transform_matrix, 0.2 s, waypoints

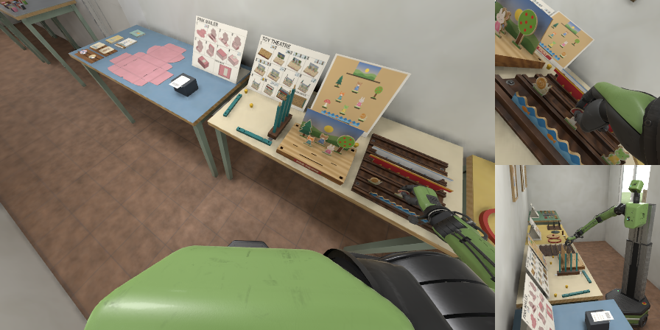R 378 -646 846, 31 -15 -94, 90 -26 34, 0, tips 19 59 116, 21 71 127, 3 65 128, -9 33 67. Base. Camera 117 2 1510, 51 2 -86, 3 -100 0
matrix: 0.295 0.902 0.315 0.378 0.954 -0.260 -0.149 -0.646 -0.052 0.344 -0.937 0.846; gripper: 0.000; thumb: 0.019 0.059 0.116; index: 0.021 0.071 0.127; middle: 0.003 0.065 0.128; ring: -0.009 0.033 0.067
base: 0.000 0.000 0.000

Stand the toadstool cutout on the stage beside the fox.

matrix: 0.296 0.902 0.314 0.378 0.954 -0.261 -0.149 -0.646 -0.052 0.344 -0.938 0.846; thumb: 0.022 0.075 0.106; index: 0.021 0.061 0.125; middle: 0.004 0.055 0.125
